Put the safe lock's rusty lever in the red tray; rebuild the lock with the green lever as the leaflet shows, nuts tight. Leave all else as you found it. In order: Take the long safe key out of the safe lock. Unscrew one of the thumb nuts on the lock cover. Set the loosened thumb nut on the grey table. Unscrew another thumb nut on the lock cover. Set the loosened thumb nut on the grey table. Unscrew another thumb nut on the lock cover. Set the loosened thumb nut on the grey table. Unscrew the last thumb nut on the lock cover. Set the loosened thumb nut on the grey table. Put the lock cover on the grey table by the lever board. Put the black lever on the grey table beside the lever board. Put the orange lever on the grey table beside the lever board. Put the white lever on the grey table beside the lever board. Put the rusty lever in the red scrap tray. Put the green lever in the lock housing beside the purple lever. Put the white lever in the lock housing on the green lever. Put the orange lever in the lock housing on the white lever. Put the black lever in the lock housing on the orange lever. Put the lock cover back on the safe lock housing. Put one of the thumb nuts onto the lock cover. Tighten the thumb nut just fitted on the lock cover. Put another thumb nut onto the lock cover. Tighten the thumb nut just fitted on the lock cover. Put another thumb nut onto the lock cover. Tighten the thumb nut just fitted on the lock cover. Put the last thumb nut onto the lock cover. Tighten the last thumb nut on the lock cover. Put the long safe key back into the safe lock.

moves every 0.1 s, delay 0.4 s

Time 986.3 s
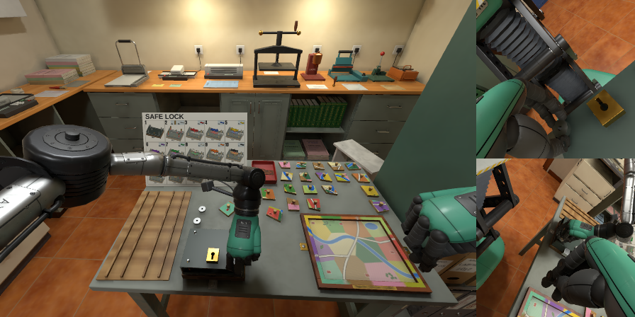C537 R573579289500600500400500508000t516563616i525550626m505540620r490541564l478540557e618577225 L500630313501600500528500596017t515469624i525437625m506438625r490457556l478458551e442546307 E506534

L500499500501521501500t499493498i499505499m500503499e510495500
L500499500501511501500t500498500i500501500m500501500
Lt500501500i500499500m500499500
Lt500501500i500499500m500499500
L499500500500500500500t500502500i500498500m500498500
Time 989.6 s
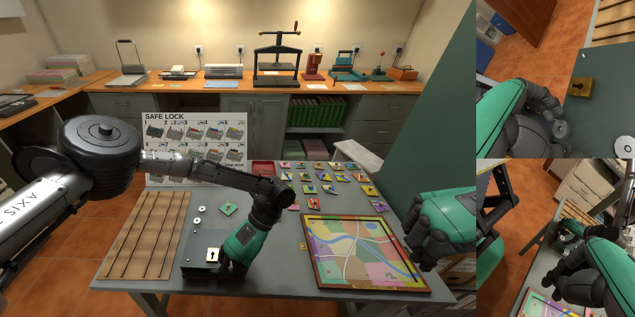C537 R573579289500600500400500508000t516563616i525550626m505540620r490541564l478540557e618577225 L500629313500600500575500567034t515477625i524429626m506428626r490460566l478461559e451543307 E506534

L499500500500452500500e466504497
L499500500500451500500e462502495
L500499499500451499500e459500493
L500500499500451499500e457499491
L500499499500451499500e458496488
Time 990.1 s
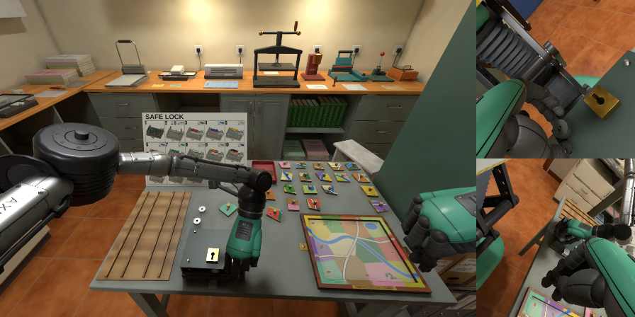C537 R573579289500600500400500508000t516563616i525550626m505540620r490541564l478540557e618577225 L500629313500600501512499599034t515477625i524429626m506428626r490460566l478461559e439546307 E506534

L499499500500452499500e460493486
L499499500500452499500e463489486
L500501499500451499500e469486487
L500500499500454499500e478479490
L501497500500468498500
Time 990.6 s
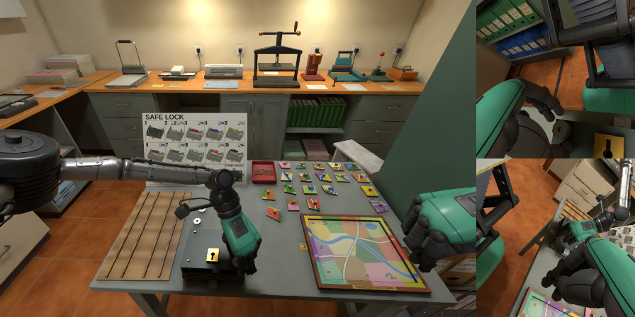C537 R573580289500600500400500508000t516563616i525550626m505540620r490541564l478540557e617577225 L499630314499600501430499572034t515477625i524429626m506428626r490460566l478461559e418545302 E506534

L501499499500484498500
L500499500501491500500
L500500500501493501500
L500500500500493500500
L500500499500493500500
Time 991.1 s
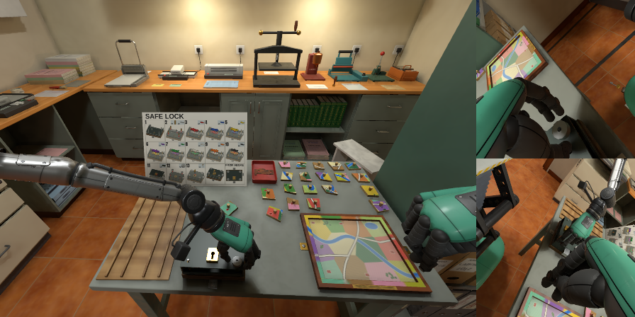C537 R573579289500600500400500508000t516563616i525550626m505540620r490541564l478540557e618577226 L499629314500600500401500514034t515477625i524429626m506428626r490460566l478461559e409536297 E506534

L500500499500493500500
L500500500500493500500
L500500500500493500500
L501499500501493500500
L499499500500493500500
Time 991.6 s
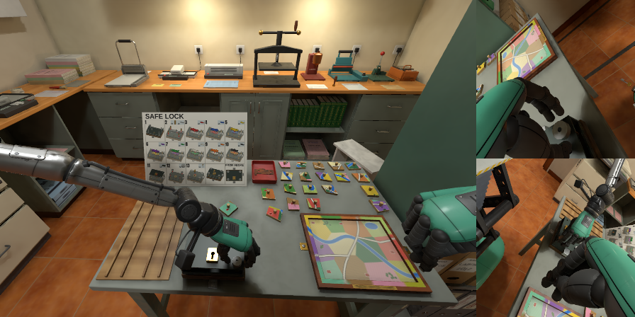C537 R573579289500600500400500508000t516563616i525550626m505540620r490541564l478540557e618577226 L499629314500600500400500501034t515477625i524429626m506428626r490460566l478461559e411530298 E506534

L498499499499493501500e506489501
L500500498499491500500e495504499
Re500498498 L501500499500484500500e470534492
L501500500500477500500e456554484
L497500503501472500500e464553482
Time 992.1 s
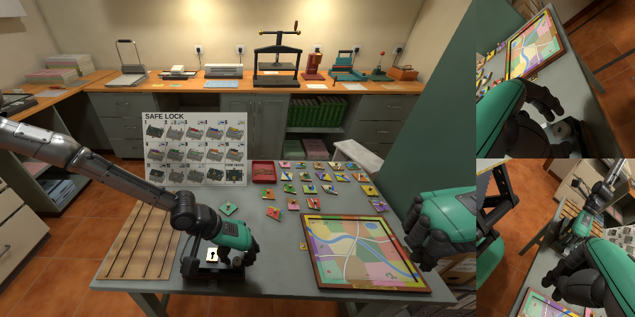C537 R573579289500600500400500508000t516563616i525550626m505540620r490541564l478540557e617577225 L499629313499600500401499488034t515477625i524429626m506428626r490460566l478461559e417521300 E506534

L498499502501467500500e479542486
L500499501501459500500e492539492
L501499500501453500500e505536498
L501498500501452500500e517530505
L501499499501452500500e528527510
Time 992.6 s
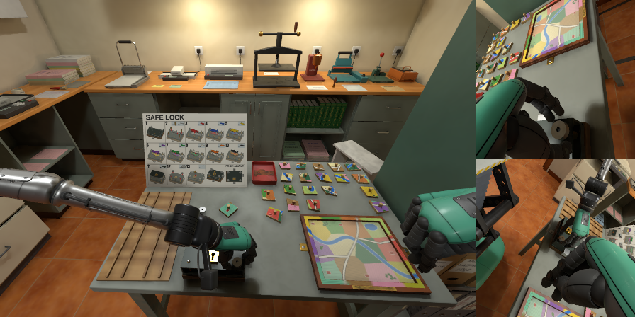C537 R573579289500600500400500508000t516563616i525550626m505540620r490541564l478540557e618577225 L499630314499600499414499448034t515477625i524428626m506428626r490460566l478461559e404542294 E506534

L501501499500451500500e535528513
L501500500500451500500e540526512
L501501499500452501500e543522511
L501500499500452501500e543522507
L501501498499452501500e540524503
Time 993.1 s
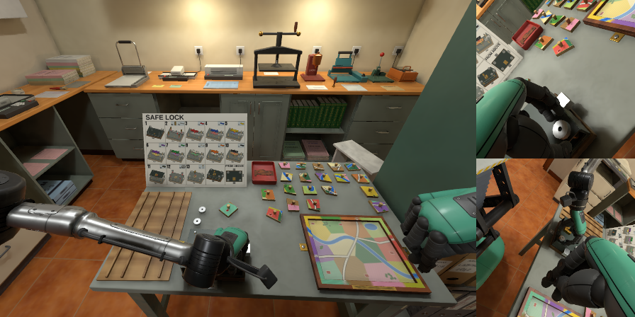C537 R573579289500600500400500508000t516563616i525550626m505540620r490541564l478540557e618577225 L499629314501600500485500401034t515477625i524428626m506428626r490460566l478461559e412558296 E506534

L500501498499458501500t500499500i500502500m501502500e534515503
L500500498499469501500e526503504
L501499499500482501500m500501500e516497504
L501500499500493501500e508498502
hold
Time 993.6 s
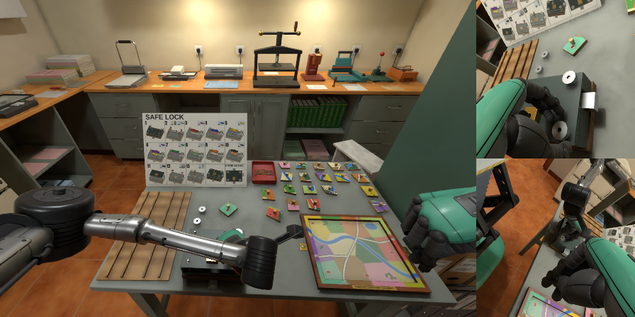C537 R573579289500600500400500508000t516563616i525550626m505540620r490541564l478540557e618577225 L499629313501600500564499423034t515477625i524429626m506429626r490460566l478461559e431569299 E506534

hold
Lt500494500i500507500m500506500
hold
Lt500495500i500507500m500506500
Lt500495500i500507500m500506500
Lt500500499i500502500m500506500
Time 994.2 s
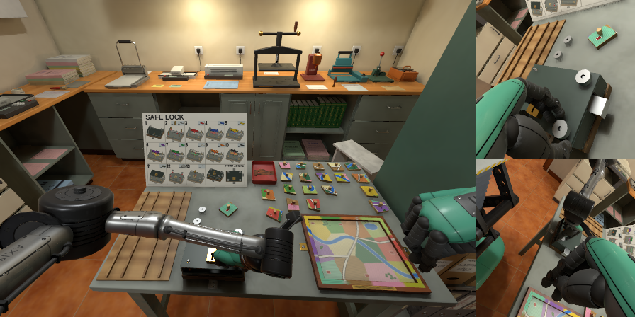C537 R573579289500600500400500508000t516563616i525550626m505540620r490541564l478540557e618577225 L499629313500600501576500435031t515476625i524431626m506430626r490460566l478461559e435568300 E506534

L500500500t500496499i499504499m500502499
Lt501489497i498506497m500504497r500500498l500500498
Lt502483495i498509496m500506496r500500497l501500497
Lr500500497
Lr500500497l501499497
Lm500507497r500500497
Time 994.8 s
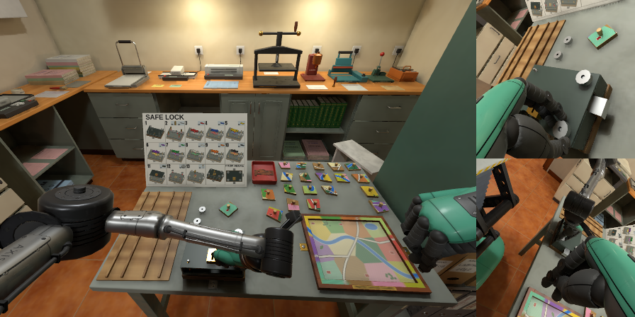C537 R573579289500600500400500508000t516563616i525550626m505540620r490541564l478540557e618577225 L499629313500600500576500435019t515472624i524438626m506438626r490460566l478461559e435568300 E506534

Ll500500498
Lr500499497l500500498
hold
L500499500500507500500t500485495r500499497l500499498
L500500500500515500500
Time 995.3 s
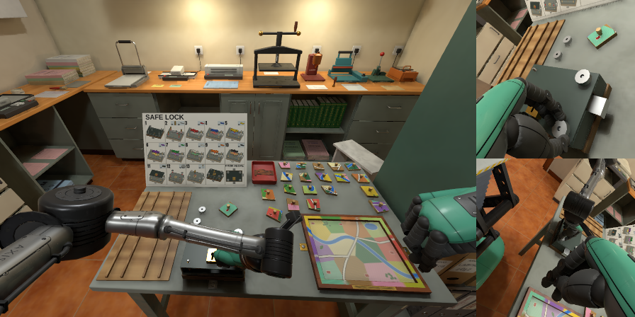C537 R573579289500600500400500508000t516563616i525550626m505540620r490541564l478540557e618577225 L499630313500600500576500435017t516470624i524438625m507437625r490460561l479460554e435568300 E506534

L500500500500525500500
L500499500500532500500t501486496m499507497r500499499l500499499e480481503
L500499499500536500500e476478502
L500500500500537500500e474478500
L500500500500537500500t501485496i499508498r499499499e472479498
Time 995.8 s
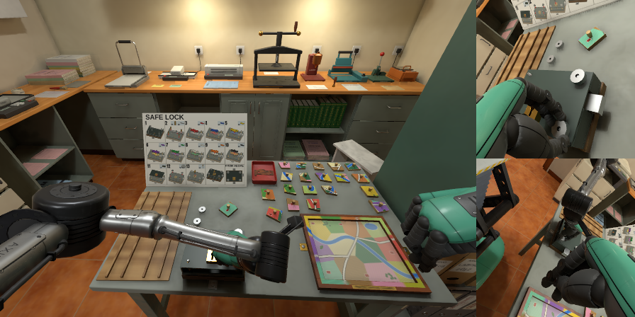C537 R573579289500600500400500508000t516563616i525550626m505540620r490541564l478540557e618577225 L499630313500600500561500421017t515470624i524439625m507437625r490459557l479459552e432566300 E506534

L500499500500537500500e471479495
L499499500500537500500e470480492
L499499500500537500500e471480491
L499499500500537499500e473481490
L500499501500536499500e477480490
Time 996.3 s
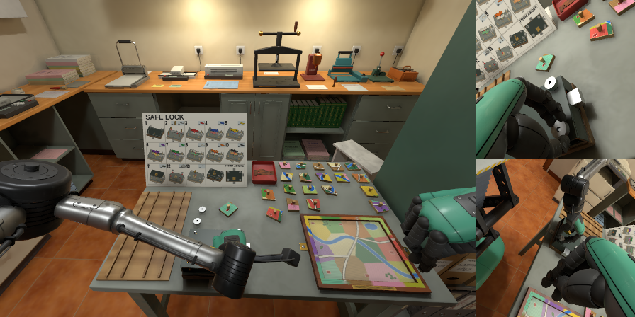C537 R573579289500600500400500508000t516563616i525550626m505540620r490541564l478540557e618577225 L499630313500600500498500400016t515470624i524439625m506438625r490457556l478458551e419554300 E506534

L500499501500536500500e483479492
L500499501500537500500e490476495
L500500500499537500500e496476499
L499500500499536500500e503476502
L500499501499527500500e507478504
